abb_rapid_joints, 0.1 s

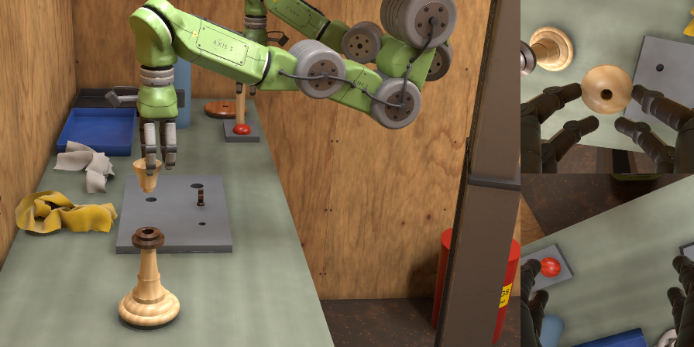R joints 4 -12 96 34 107 163 13, 504 -226 217, 0 0 -100, 0 100 0, 126, tips 18 -74 147, 18 74 147, -18 74 147, -18 -74 147. L joints 30 15 85 13 61 -148 149, 512 449 238, 0 0 -100, 48 -88 0, 46, tips 18 30 147, 18 -32 147, -18 -16 144, -18 16 143. Torso joints 758. Base. Camera 47 1624 735, 21 -90 -38, -97 -24 4
T_ROB_R: MoveAbsJ [4.0,-12.0,96.3,33.7,106.6,163.1,12.6], vmax, fine, tool0;
T_ROB_R: g_MoveTo 126.1;
T_ROB_R: Set_thumb [18.4,-73.8,146.7];
T_ROB_R: Set_index [18.4,73.6,146.7];
T_ROB_R: Set_middle [-18.4,73.6,146.7];
T_ROB_R: Set_ring [-18.4,-73.6,146.7];
T_ROB_L: MoveAbsJ [30.4,14.6,85.2,13.2,60.7,-148.2,148.9], vmax, fine, tool0;
T_ROB_L: g_MoveTo 46.3;
T_ROB_L: Set_thumb [18.2,30.2,146.8];
T_ROB_L: Set_index [18.4,-32.1,146.7];
T_ROB_L: Set_middle [-18.4,-16.1,143.8];
T_ROB_L: Set_ring [-18.4,15.9,143.1];
Set_torso [757.6];
Set_base [0.0,0.0,0.0];

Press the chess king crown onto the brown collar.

T_ROB_R: MoveAbsJ [3.9,-12.1,95.9,34.0,106.7,163.0,12.8], vmax, fine, tool0;
T_ROB_L: MoveAbsJ [34.1,17.1,83.9,12.8,61.3,-149.5,148.6], vmax, fine, tool0;
T_ROB_L: g_MoveTo 31.8;
T_ROB_L: Set_thumb [18.2,19.1,144.5];
T_ROB_L: Set_index [18.4,-15.7,143.4];
T_ROB_L: Set_middle [-18.4,-15.8,143.7];
T_ROB_L: Set_ring [-18.4,15.6,143.0];
Set_torso [759.2];
Set_base [0.1,0.0,0.0];
